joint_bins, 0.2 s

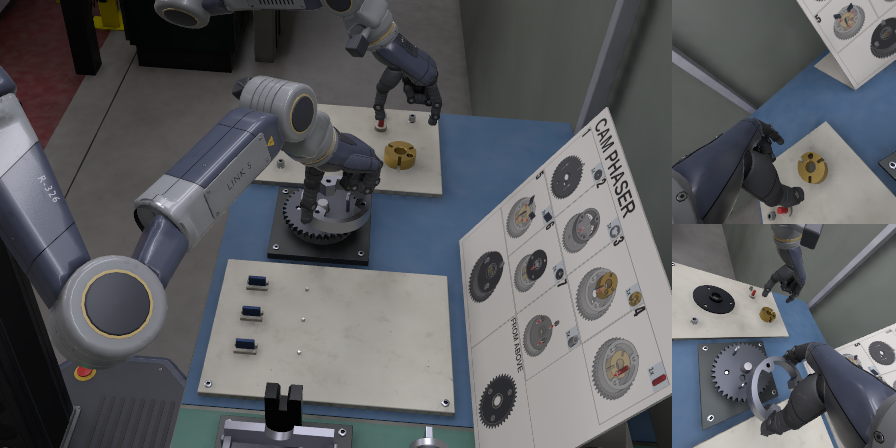R joints 34 55 -87 99 44 -62 19, 471 -3 102, 0 0 -100, 70 71 0, 91, tips 15 -7 124, 24 100 125, 6 100 125, -10 43 56, -22 42 51. L joints 50 41 -66 87 27 -68 18, 573 238 82, 0 0 -100, -100 5 0, 48, tips 15 -4 125, 15 -90 126, 6 -44 75, -10 -40 66, -21 -39 59. Torso joints 704. Base. Camera 487 -793 802, -1 73 -69, 100 6 4

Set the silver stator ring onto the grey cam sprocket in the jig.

115 129 129 123 134 131 120 204 128 128 128 128 128 128 128 128 128 128 128 128 128 128 128 128 128 128 128 128 128 128 127 128 128 128 128 128 128 128 128 128 128 128 128 128 128 128 129 128 128 128
